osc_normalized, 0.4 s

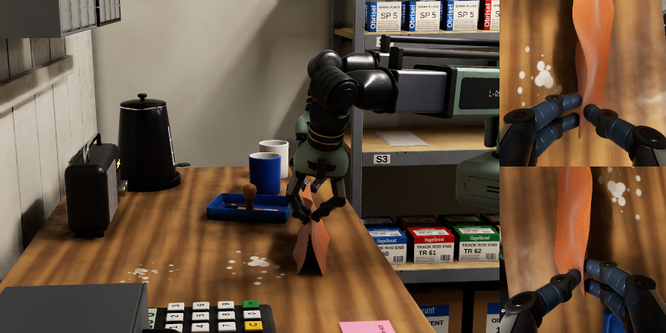R 379 467 990, -11 35 -93, 78 61 14, 0, tips 0 -10 147, 12 8 147, -12 8 147. L 248 630 989, 31 -18 -93, -77 -62 -14, 1, tips 0 9 143, 12 -9 145, -12 -9 145. Camera -524 1639 1365, 66 -72 -22, -74 -67 -1

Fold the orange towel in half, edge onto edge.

[0.181, 0.185, 0.079, 0.171, -0.227, -0.001, 1.00, 0.000, 0.000, 0.000, 0.000, 0.000, 0.000, 0.000, 0.000, 0.000, 0.173, 0.195, 0.079, 0.169, -0.229, 0.000, 1.00, 0.000, 0.000, 0.000, 0.000, 0.000, 0.000, 0.000, 0.000, 0.000]
